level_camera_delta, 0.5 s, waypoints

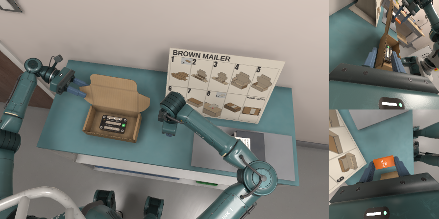R 27 807 262, 0 100 0, -21 0 -98, 54. L -320 813 416, 89 34 -31, -17 -40 -90, 40. Base. Camera 938, 0 93 38, 100 0 0

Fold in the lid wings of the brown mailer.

R340510530500500500493 L538500494503499499460 B500500500
